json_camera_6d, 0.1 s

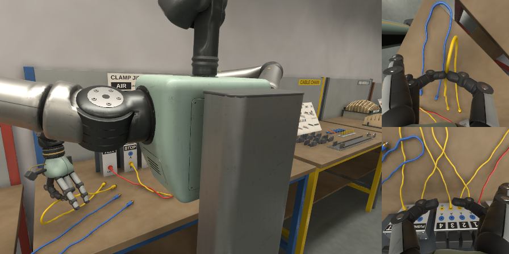R 67 64 1179, -8 95 30, -82 11 -56, 24, tips 0 -22 129, 23 101 130, 0 20 131, -23 101 131. L -416 236 713, 7 98 16, -93 1 36, 0, tips 0 11 129, 23 -87 141, 0 -5 132, -23 -78 145. Base. Camera 527, 4 -97 -25
{"right": {"position": [0.067, 0.064, 1.179], "rotation": [0.562, 0.294, -0.773, -0.823, 0.110, -0.557], "gripper": 0.024, "thumb": [0.000, -0.022, 0.129], "index": [0.023, 0.101, 0.130], "middle": [0.000, 0.020, 0.131], "ring": [-0.023, 0.101, 0.131]}, "left": {"position": [-0.416, 0.236, 0.713], "rotation": [-0.350, 0.176, -0.920, -0.934, 0.007, 0.357], "gripper": 0.000, "thumb": [0.000, 0.011, 0.129], "index": [0.023, -0.087, 0.141], "middle": [0.000, -0.005, 0.132], "ring": [-0.023, -0.078, 0.145]}, "base": [0.000, 0.000, 0.000]}

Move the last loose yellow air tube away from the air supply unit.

{"right": {"position": [0.067, 0.064, 1.179], "rotation": [0.562, 0.295, -0.773, -0.823, 0.109, -0.557], "gripper": 0.024, "thumb": [0.000, -0.021, 0.129], "index": [0.023, 0.103, 0.130], "middle": [0.000, 0.020, 0.131], "ring": [-0.023, 0.103, 0.129]}, "left": {"position": [-0.386, 0.261, 0.704], "rotation": [-0.233, 0.180, -0.956, -0.969, 0.035, 0.244], "gripper": 0.000, "thumb": [0.000, -0.008, 0.115], "index": [0.023, -0.087, 0.141], "middle": [0.000, 0.025, 0.104], "ring": [-0.023, -0.078, 0.145]}, "base": [0.000, 0.000, 0.000]}
